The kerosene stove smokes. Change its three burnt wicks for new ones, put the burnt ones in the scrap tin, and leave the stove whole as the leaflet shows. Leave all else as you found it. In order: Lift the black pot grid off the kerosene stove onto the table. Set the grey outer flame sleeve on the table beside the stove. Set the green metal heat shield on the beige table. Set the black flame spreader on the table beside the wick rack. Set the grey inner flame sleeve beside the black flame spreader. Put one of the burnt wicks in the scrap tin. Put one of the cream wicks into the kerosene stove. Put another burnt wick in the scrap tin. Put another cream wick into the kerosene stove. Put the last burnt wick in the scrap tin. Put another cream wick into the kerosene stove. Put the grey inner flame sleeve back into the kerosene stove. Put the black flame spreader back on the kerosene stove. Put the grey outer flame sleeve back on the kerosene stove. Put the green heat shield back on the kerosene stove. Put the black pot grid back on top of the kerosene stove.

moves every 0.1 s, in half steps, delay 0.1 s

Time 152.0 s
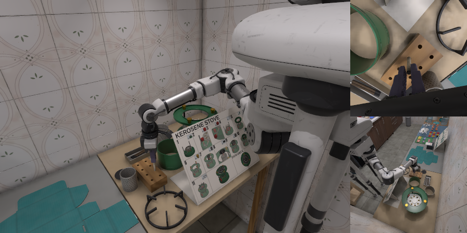C527 R469643422500600500503500400011e553564451

hold
R500500500500500500497
hold
hold
hold
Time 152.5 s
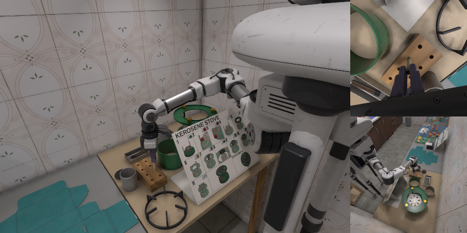C527 R469643422500600500503500400008e553564451

R500488500
R500472500
R501456498
R502446501
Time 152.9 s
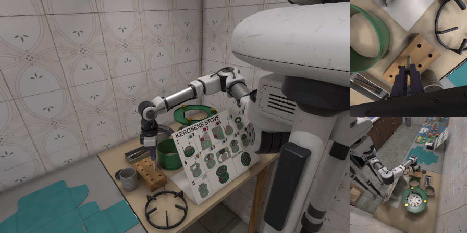C527 R469639422500600500503500400008e553563451

R502434504498502499500
R502424510498506499500e514470496
R506414515500510500500
R509406518500512500500
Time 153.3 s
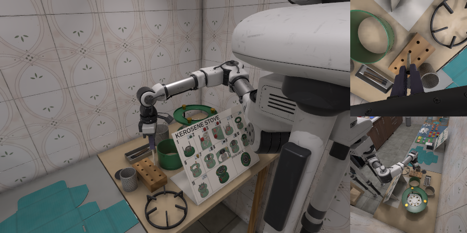C527 R470624424500600500500500400008e555556450

R511402522500512500500
R511404527500512500500
R517412542500516500500
R527422556498518499500
